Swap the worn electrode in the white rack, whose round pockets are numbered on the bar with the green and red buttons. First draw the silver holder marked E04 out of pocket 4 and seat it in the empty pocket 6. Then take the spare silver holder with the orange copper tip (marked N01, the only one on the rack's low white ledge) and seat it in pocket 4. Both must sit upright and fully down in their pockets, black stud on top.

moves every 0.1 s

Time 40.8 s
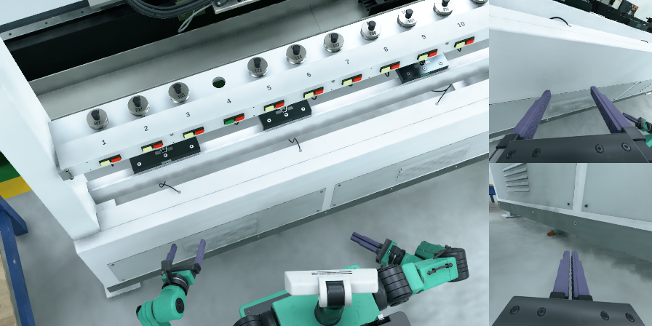C566 R570999438416516552553500585015e630992389 L442981402513546588594466504080e453999304

R480504505497501496500
R472505507496501494514
R468506508495501492500
R465507508495501491514
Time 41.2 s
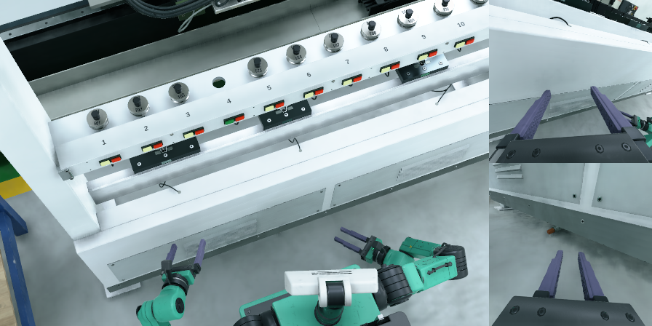C566 R559999441419525552554500584030e630992391 L442981402513546588594466504080e453999304

R464507508494501492500
R465507509494500492512
R467506508495500492500
R470505507495501493504
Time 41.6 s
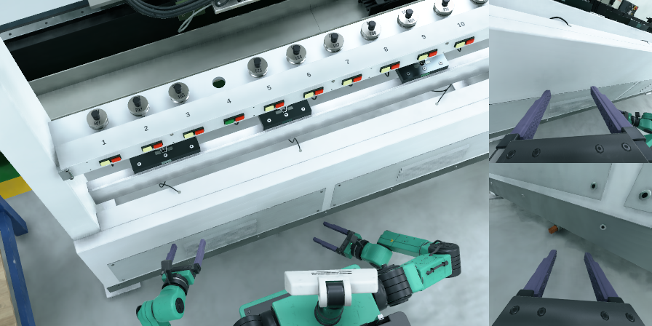C566 R542999444424540550555500583060e627995393 L442981402513546588594466504080e453999304

R478504505496501495500
R487502503498500497500
R494500501499500498500
hold
